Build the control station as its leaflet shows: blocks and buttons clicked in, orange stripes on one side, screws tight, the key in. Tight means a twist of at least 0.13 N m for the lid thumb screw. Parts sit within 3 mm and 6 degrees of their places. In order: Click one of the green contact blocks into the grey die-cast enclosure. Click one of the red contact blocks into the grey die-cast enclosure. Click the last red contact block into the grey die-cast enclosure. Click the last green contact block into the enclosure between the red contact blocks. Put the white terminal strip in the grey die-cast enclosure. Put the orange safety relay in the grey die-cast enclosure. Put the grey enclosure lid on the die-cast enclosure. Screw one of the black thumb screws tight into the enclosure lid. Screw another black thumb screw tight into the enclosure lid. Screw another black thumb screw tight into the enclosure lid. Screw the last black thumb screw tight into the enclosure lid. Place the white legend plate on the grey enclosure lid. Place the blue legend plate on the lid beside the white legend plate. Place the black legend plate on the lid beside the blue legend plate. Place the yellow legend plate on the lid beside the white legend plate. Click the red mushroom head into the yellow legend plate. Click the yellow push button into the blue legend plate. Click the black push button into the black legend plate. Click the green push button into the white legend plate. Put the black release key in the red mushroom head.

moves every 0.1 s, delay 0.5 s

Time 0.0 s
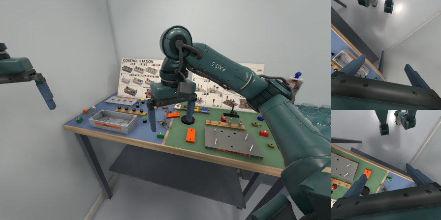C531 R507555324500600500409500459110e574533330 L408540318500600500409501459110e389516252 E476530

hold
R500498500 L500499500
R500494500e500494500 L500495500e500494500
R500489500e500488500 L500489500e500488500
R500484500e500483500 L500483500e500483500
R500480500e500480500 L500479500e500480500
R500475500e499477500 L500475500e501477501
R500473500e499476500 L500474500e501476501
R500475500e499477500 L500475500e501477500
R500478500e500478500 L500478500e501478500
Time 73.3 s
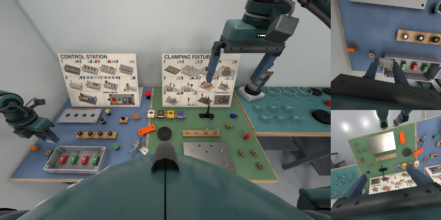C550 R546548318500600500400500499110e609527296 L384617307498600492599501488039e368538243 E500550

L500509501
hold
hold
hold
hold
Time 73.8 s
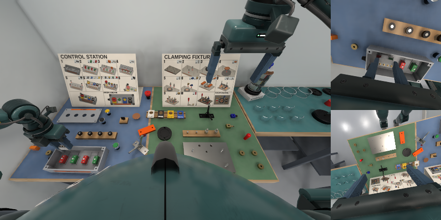C550 R546548318500600500400500499110e609527296 L396622302499600492600501497039e368539243 E500550

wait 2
L500507499
L499515499499499500500
L499519499
L500519500
L500516499
L500512500
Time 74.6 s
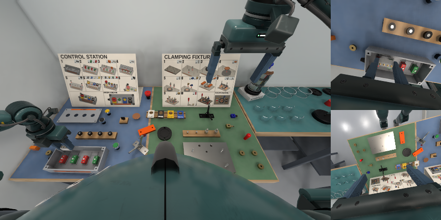C550 R546548318500600500400500499110e609527296 L396624302499600492600501497039e368540244 E500550

L500508500
L500506500
L500505500
L500505500
L500504500
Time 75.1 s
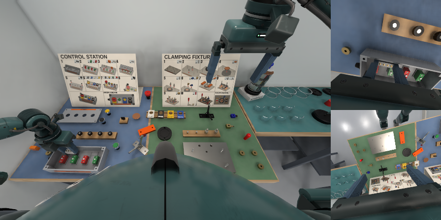C550 R546548318500600500400500499110e609527296 L396634301499600491600501498039e368543247 E500550

L500504500
hold
hold
L500503500
L500502500
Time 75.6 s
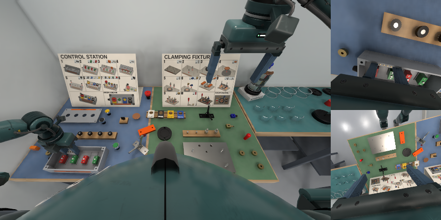C550 R546548318500600500400500499110e609527296 L396636301499600491600501498039e369544248 E500550

L500501500
hold
hold
L500501500500500500515
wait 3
L500495500
L500487500
L499477500
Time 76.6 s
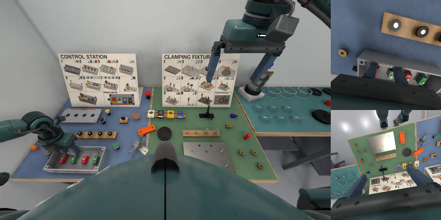C550 R546548318500600500400500499110e609527296 L396636302499600491600501498041e369544248 E500550

L499469500
L499473500
L500487500501500500500
hold
hold
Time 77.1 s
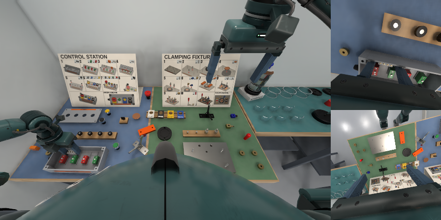C550 R546548318500600500400500499110e609527296 L396634301499600491600501498054e369543247 E500550

hold
L481492502500500499510
L460484505502500499500
L447487506503500500500
L442496506503501500500
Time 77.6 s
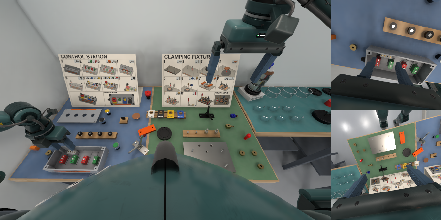C550 R546548318500600500400500499110e609527296 L396624301499600492600501498054e368539243 E500550

L445500506503501500500
L451501506503500500500
L457503505503500501500
L463505504
L474510504
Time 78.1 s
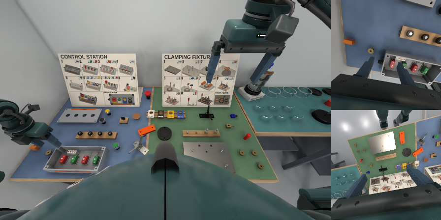C550 R546548318500600500400500499110e609527296 L378620303500600495600500498064e367536239 E500550

L484514504501500500500
L492516502
L498514501
L500508500
hold
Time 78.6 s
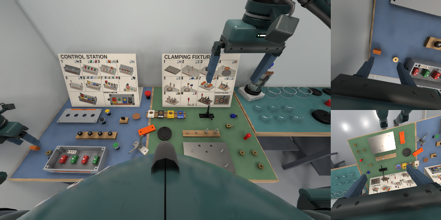C550 R546548318500600500400500499110e609527296 L354621306500600499600500497064e367536239 E500550

hold
hold
hold
hold
hold
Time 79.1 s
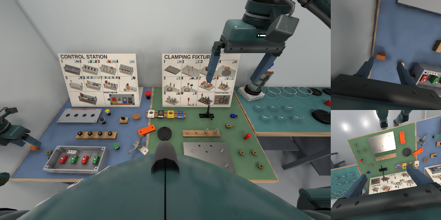C550 R546548318500600500400500499110e609527296 L351628307500600500600500497064e368539242 E500550

L499507500
L498514500501500500500
L499518501
L499519501
L500516501
L499510500
L500505501
hold
L500500500
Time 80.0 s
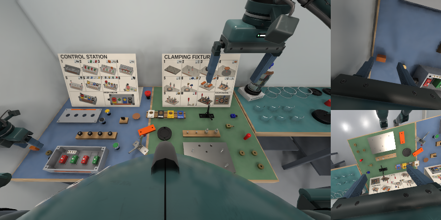C550 R546548318500600500400500499110e609527296 L351633307500600500600500497064e368541244 E500550

hold
L500499500500500500460
L500500500500500500460
L500500500500500500460
L500500500500500500460
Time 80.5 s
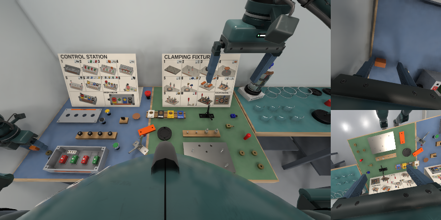C550 R546548318500600500400500499110e609527296 L351638307500600500600500497064e368543246 E500550

L500500500500500500460
hold
hold
hold
hold
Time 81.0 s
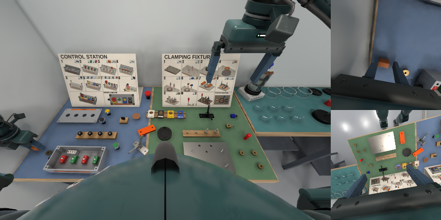C550 R546548318500600500400500499110e609527296 L351638307499600501600501497035e368543246 E500550

hold
L500493500
L500484500
L500475500
L503470499
L516467497
L531467495
L546476493
